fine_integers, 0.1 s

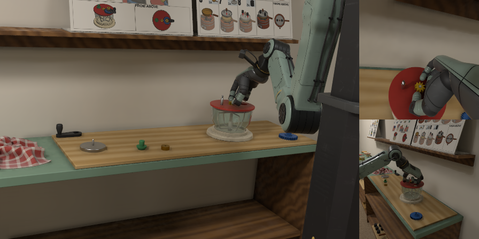R 592 -95 948, 10 37 -92, 93 -36 -5, 23, tips 22 27 129, 23 85 131, 8 52 89, -13 49 79. Camera -775 794 1303, 86 -43 -25, -43 -90 7
59155,-9538,94807,-23626,-16007,-4280,2256,2242,2698,12895,2265,8507,13096,807,5222,8933,-1340,4859,7931

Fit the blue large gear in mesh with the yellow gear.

59166,-9592,95305,-23627,-16007,-4281,2254,2249,2681,12896,2268,8515,13091,808,5250,8900,-1339,4875,7918
